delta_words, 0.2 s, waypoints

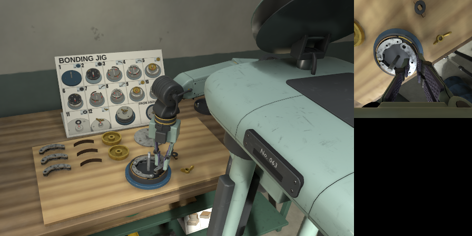R 7 646 794, 0 100 0, 97 0 -23, 16. Base. Camera 726, 4 52 85, 100 -8 0

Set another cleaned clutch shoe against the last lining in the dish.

R down 1 tipaway 0 close 16 B500500500
